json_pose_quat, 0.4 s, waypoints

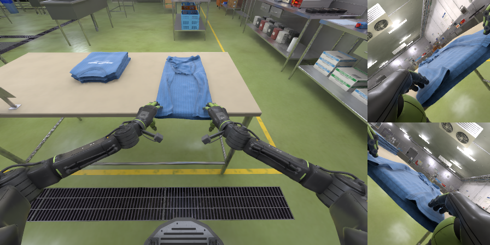R 568 -117 785, 56 14 -82, 79 21 58, 94, tips 15 -7 124, 21 101 125, 4 101 126, -12 102 122, -28 101 104. L 573 126 786, 56 -15 -82, -79 21 -58, 94, tips 15 8 124, 21 -102 125, 5 -102 125, -13 -102 122, -28 -101 104. Base. Head 0 47. Camera 101 0 1262, 68 0 -73, 0 -100 0
{"right": {"position": [0.568, -0.117, 0.785], "rotation": [0.188, 0.580, 0.756, 0.237], "gripper": 0.094, "thumb": [0.015, -0.007, 0.124], "index": [0.021, 0.101, 0.125], "middle": [0.004, 0.101, 0.126], "ring": [-0.012, 0.102, 0.122], "little": [-0.028, 0.101, 0.104]}, "left": {"position": [0.573, 0.126, 0.786], "rotation": [0.186, -0.580, 0.756, -0.239], "gripper": 0.094, "thumb": [0.015, 0.008, 0.124], "index": [0.021, -0.102, 0.125], "middle": [0.005, -0.102, 0.125], "ring": [-0.013, -0.102, 0.122], "little": [-0.028, -0.101, 0.104]}, "base": [0.000, 0.000, 0.000], "head": [-0.001, 0.821]}

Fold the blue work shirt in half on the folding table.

{"right": {"position": [0.558, -0.122, 0.785], "rotation": [0.187, 0.581, 0.757, 0.236], "gripper": 0.093, "index": [0.021, 0.100, 0.126], "middle": [0.004, 0.101, 0.125]}, "left": {"position": [0.558, 0.122, 0.785], "rotation": [0.185, -0.580, 0.756, -0.238], "gripper": 0.093, "thumb": [0.015, 0.007, 0.124], "index": [0.021, -0.100, 0.125], "middle": [0.004, -0.100, 0.125]}}
